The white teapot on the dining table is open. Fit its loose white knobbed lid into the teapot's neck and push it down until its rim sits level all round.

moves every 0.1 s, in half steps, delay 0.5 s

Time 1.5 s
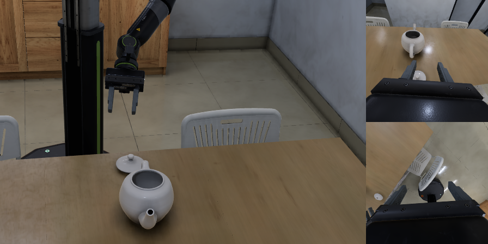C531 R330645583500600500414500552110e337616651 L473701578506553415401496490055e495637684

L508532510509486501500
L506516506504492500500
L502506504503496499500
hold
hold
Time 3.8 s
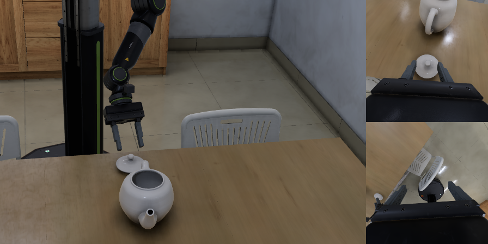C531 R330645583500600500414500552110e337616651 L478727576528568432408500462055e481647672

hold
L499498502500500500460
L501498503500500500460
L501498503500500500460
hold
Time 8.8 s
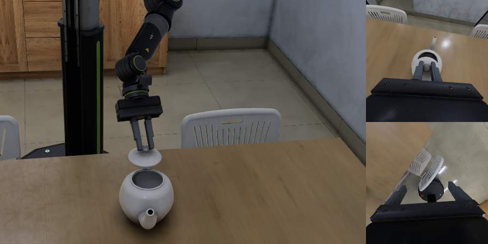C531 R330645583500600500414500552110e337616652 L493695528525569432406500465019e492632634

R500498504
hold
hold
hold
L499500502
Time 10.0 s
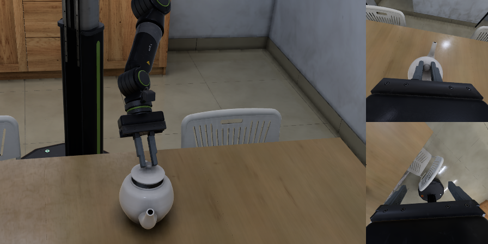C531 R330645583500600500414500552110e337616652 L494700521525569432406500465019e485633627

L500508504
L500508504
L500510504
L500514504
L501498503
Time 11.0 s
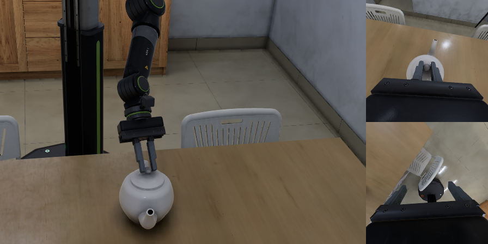C531 R330645583500600500414500552110e337616652 L494704521526568431406500465019e482634625

L498498506500500500522
hold
hold
hold
hold
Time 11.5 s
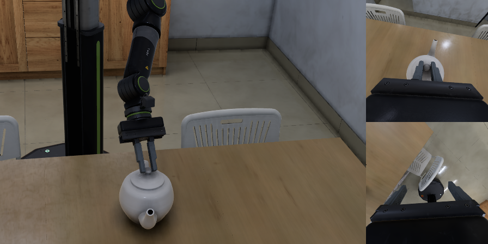C531 R330645583500600500414500552110e337616652 L494704521526568431406500465019e483634626

hold
L497492505500500500529
L495482511
L493468522500500500540
L488450537500500500540
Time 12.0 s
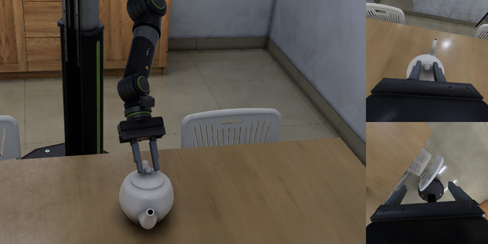C531 R330645583500600500414500552110e337616652 L494704522526568432406500465041e483634626

L484436551500500500527
L480432558
L480438554
L486456541
L491476525
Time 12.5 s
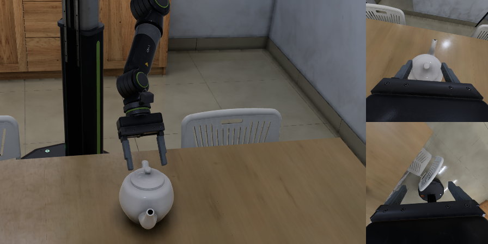C531 R330645583500600500414500552110e337616652 L493701523525569432406500465083e486634629

L495488511
L497494505
hold
hold
hold
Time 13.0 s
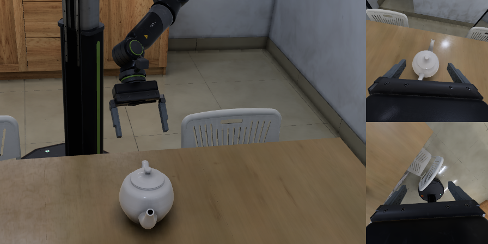C531 R330645583500600500414500552110e337616652 L489685537526568432406500465110e500628640

hold
hold
hold
hold
hold
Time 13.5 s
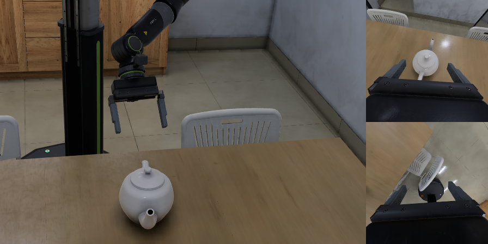C531 R330645583500600500414500552110e337616652 L488684538526569432406500465110e501627641

hold
hold
hold
hold
hold
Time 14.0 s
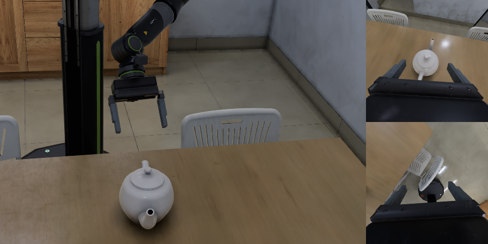C531 R330645583500600500414500552110e337616652 L488684538526569432406500465110e501627641

done
